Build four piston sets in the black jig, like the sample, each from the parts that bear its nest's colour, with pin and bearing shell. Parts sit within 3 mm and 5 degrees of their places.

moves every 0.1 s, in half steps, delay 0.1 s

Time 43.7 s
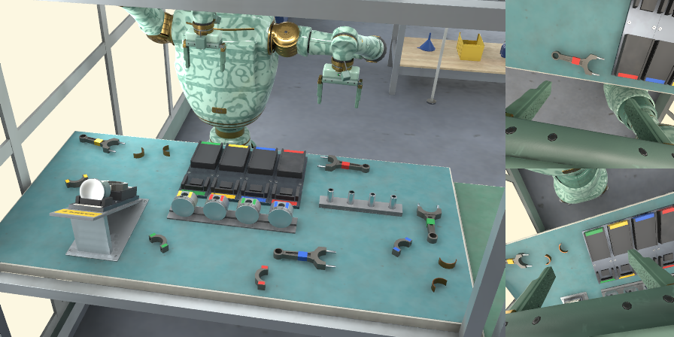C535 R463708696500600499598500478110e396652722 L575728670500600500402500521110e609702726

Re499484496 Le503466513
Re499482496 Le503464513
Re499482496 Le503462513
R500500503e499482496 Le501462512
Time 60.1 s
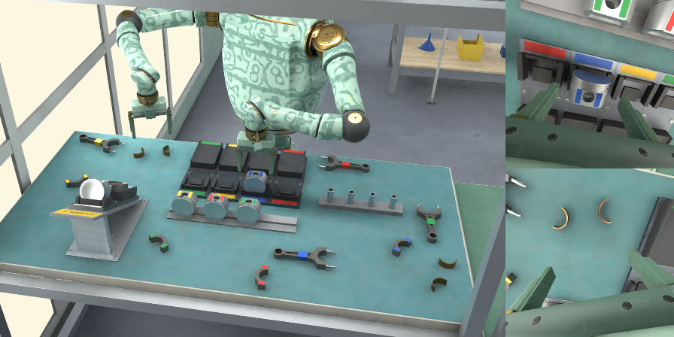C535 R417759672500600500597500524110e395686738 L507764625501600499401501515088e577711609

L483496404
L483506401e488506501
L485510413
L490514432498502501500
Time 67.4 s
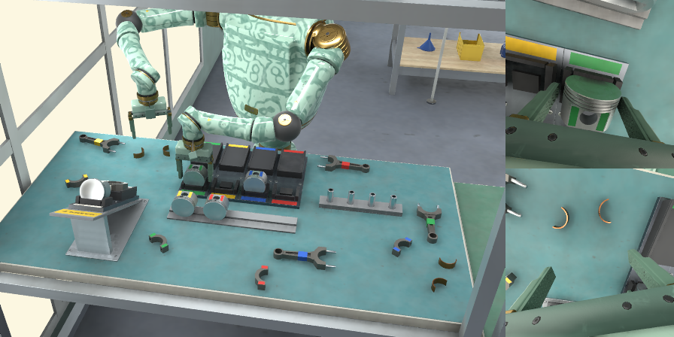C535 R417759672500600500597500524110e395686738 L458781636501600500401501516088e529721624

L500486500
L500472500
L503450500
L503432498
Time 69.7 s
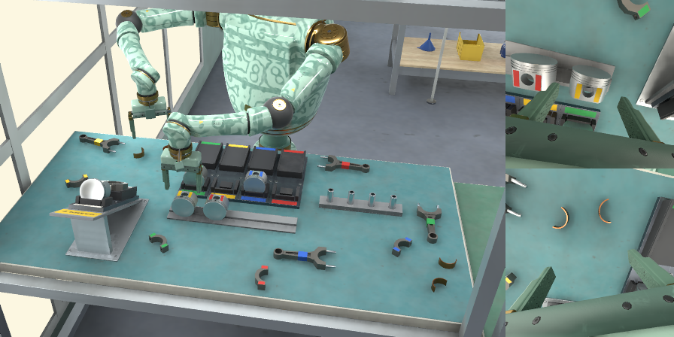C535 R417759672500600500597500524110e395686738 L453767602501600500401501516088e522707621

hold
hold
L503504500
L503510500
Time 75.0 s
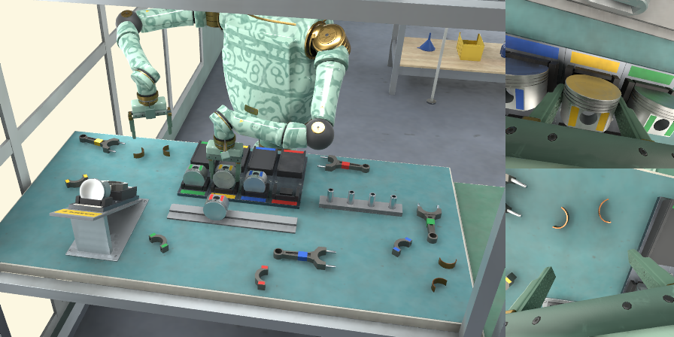C535 R417759672500600500597500524110e395686738 L482778632500600499401501516071e552722615

L501508502
L501504502
hold
L500498500
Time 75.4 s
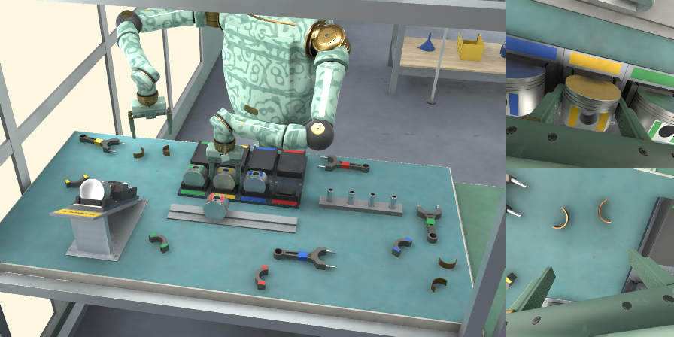C535 R417759672500600500597500524110e395686738 L482780632501600499401501516071e553724616

hold
hold
L501500502500500500517
hold
hold
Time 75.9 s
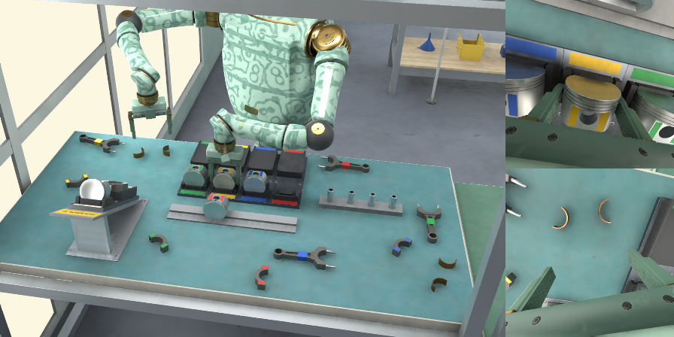C535 R417759672500600500597500524110e395686738 L482780632500600499401501516088e553724616

hold
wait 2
L501486502
L501472502
L500450500
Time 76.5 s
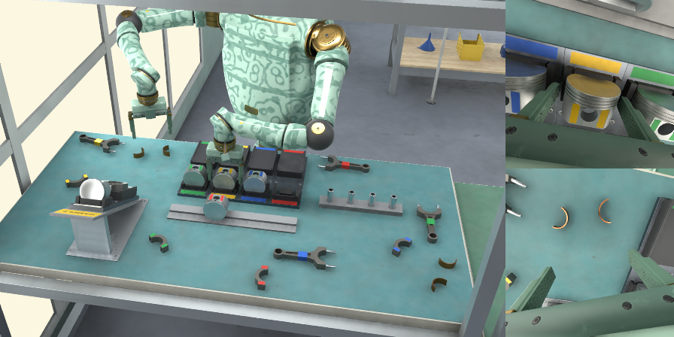C535 R417759672500600500597500524110e395686738 L483779632501600499401501516088e553723616

L500434497e492466481
L500434487e494466482
L497448474
L492468445
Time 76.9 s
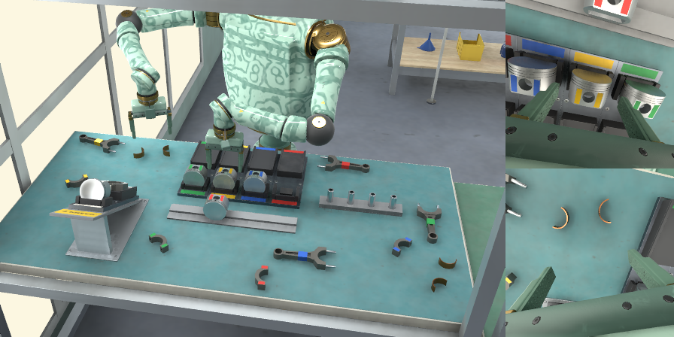C535 R417759672500600500597500524110e395686738 L482767631500600499401500515088e552717612

L486484417
L483496404
L483504401
L485510413
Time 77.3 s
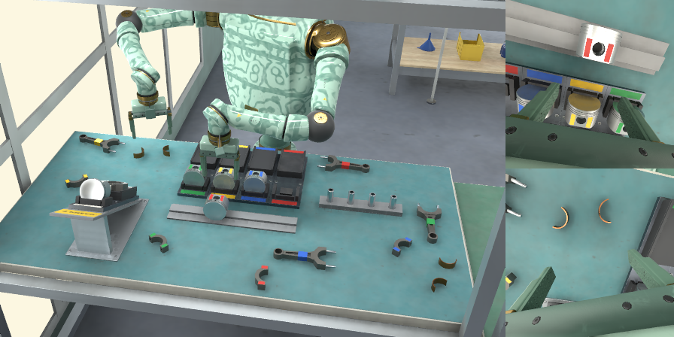C535 R417759672500600500597500524110e395686738 L479763612501600500401501516088e551712610

L488512430e482506506
L491512453497502500500
L497512474
L499506488
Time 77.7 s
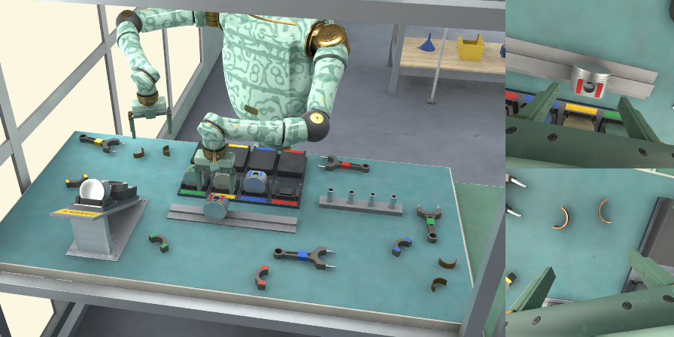C535 R417759672500600500597500524110e395686738 L477766599502600500401502516088e548713611

hold
hold
L501500502
hold
L500504500
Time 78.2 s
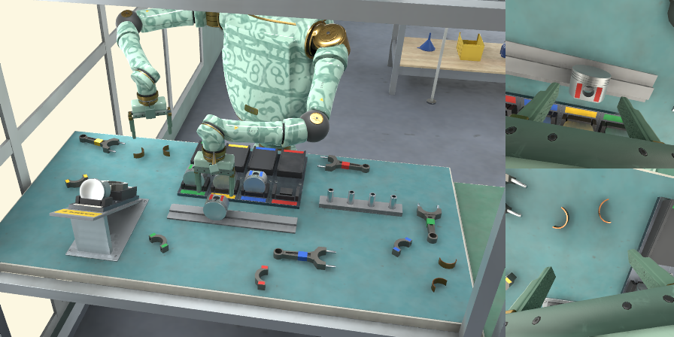C535 R417759672500600500597500524110e395686738 L477766598501600500401501516088e548713611

L500512500
L503524500
L503534500501498502500
L502542499
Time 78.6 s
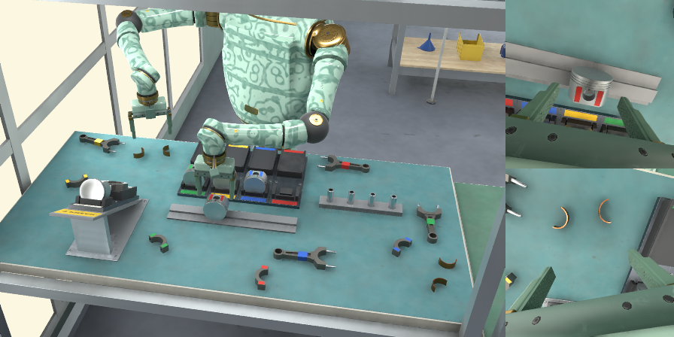C535 R417759672500600500597500524110e395686738 L477770598501600500401501516088e548715612

L500544500
L498540501
L500532500
L500520500
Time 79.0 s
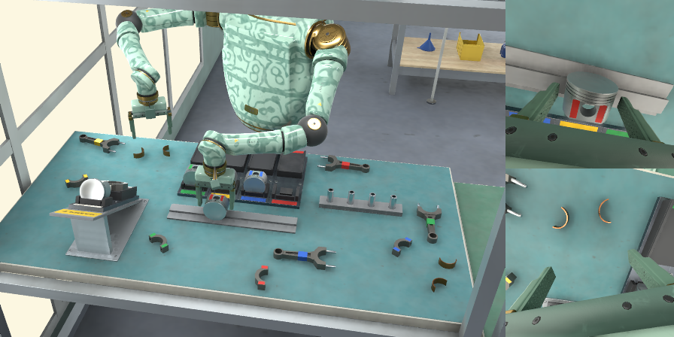C535 R417759672500600500597500524110e395686738 L477780598501600500401501516088e547719614

L500512500
hold
hold
hold
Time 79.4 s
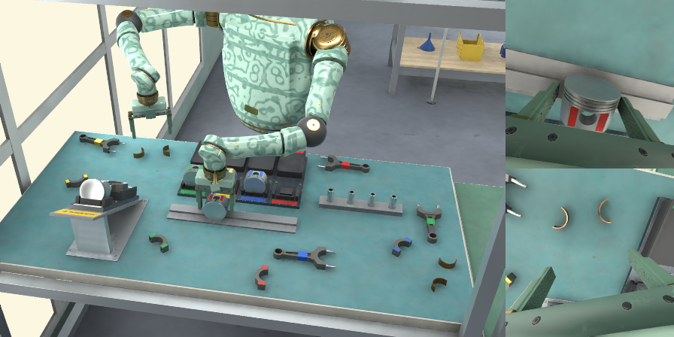C535 R417759672500600500597500524110e395686738 L477782598501600500401501516088e547720615

L501498502500500500467
hold
hold
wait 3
L500490500
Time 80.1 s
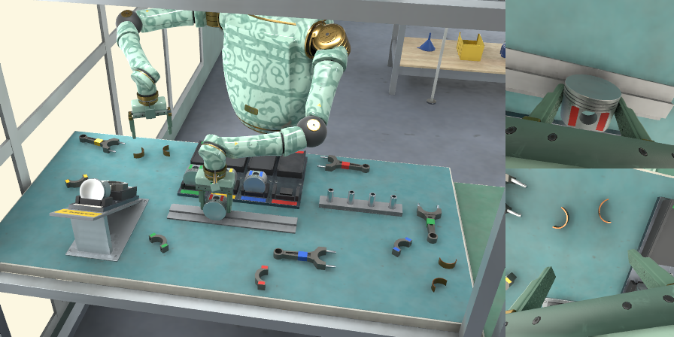C535 R417759672500600500597500524110e395686738 L477782598501600500401501516071e547720615

L504476502
L512456506
L525442513
L547440524
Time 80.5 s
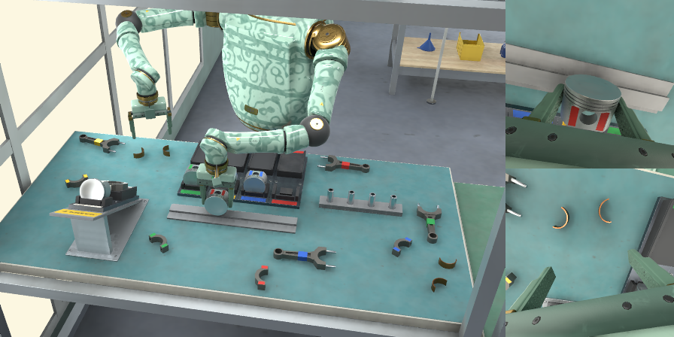C535 R417759672500600500597500524110e395686738 L479776599501600500401501516071e549718613

L567444534
L580446537
L582446540
L583448541
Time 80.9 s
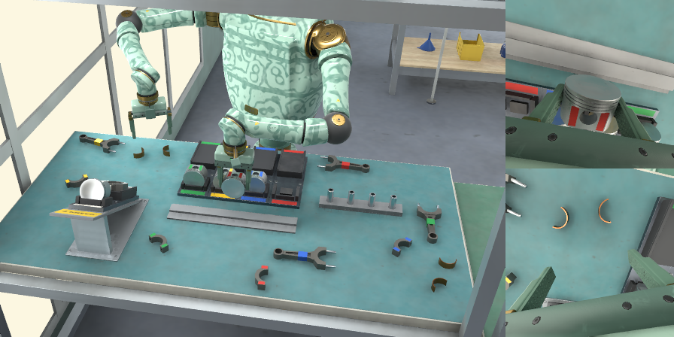C535 R417759672500600500597500524110e395686738 L493764605500600499401500515071e563713609

L585454543502500496500e575470495
L590470544
L591486545
L591498545
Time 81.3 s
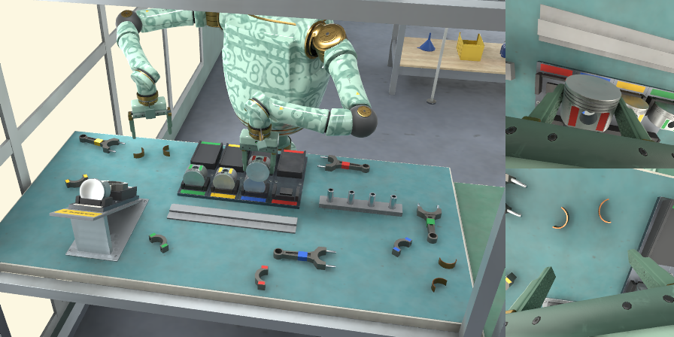C535 R417759672500600500597500524110e395686738 L512756614501600499401501516071e581707607

L586508542
L570528534
L551546526
L531552517500502500500
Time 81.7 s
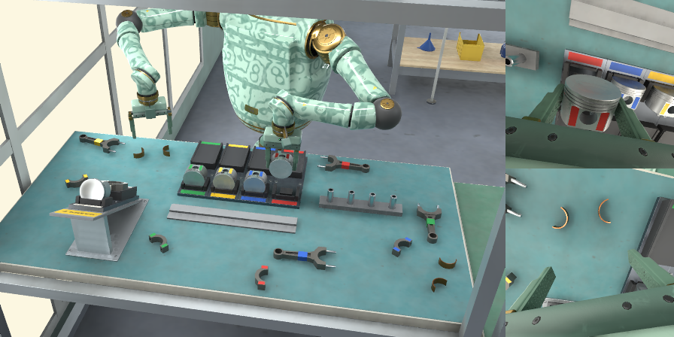C535 R418759672500600500597500524110e395686738 L527759622501600499401501515071e598703612

L517550509
L509538505
L504524502
L501508502
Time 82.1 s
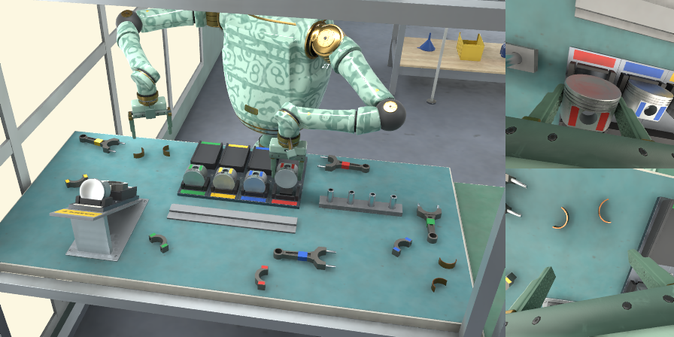C535 R417759672500600500597500524110e395686738 L532771624501600499401501516071e603706616

L501500502
hold
hold
L500502500
L500506500500498500500
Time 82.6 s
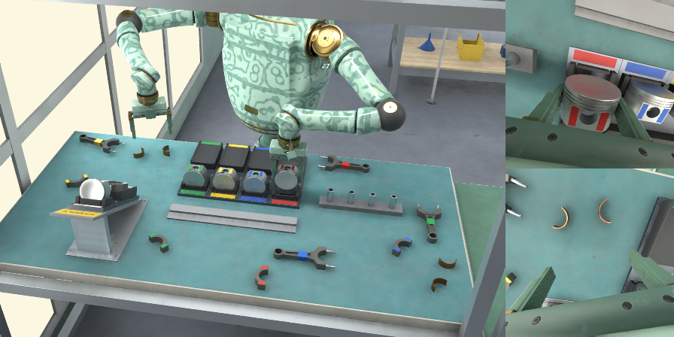C535 R417759672500600500597500524110e395686738 L532772624501600499401501516071e603706616

L500512503
L500516503498498501500
L501516502
L500514500
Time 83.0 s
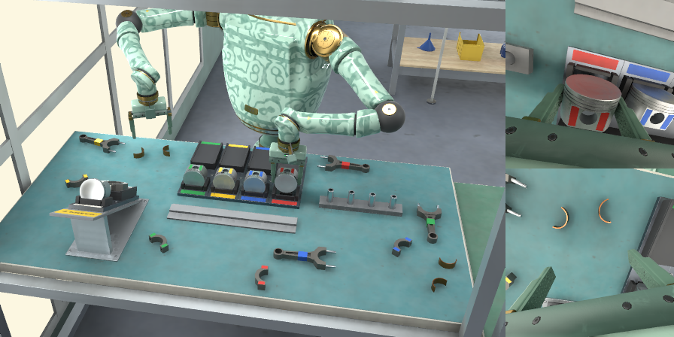C535 R417759672500600500597500524110e395686738 L532775624501600499401501515071e603708616

L499512498
L500512497
L500510500
L500510500
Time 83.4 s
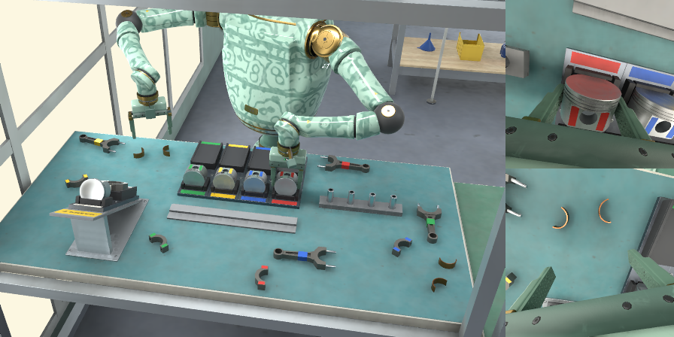C535 R417759672500600500597500524110e395686738 L532778624501600499401501515071e602709617

L500508500
L501506502
hold
hold
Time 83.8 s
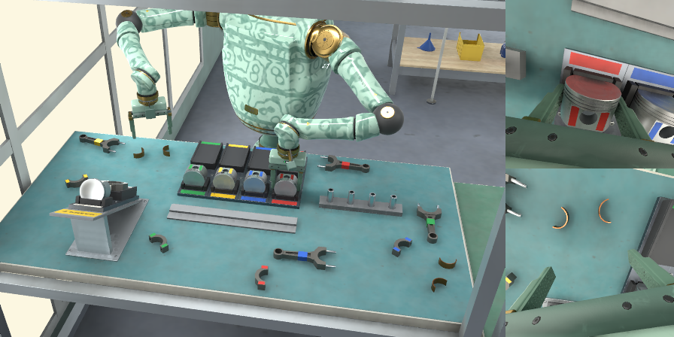C535 R417759672500600500597500524110e395686738 L532780624501600499401501515071e602710617

L500502500500500500517
hold
hold
L501498502
L501498502
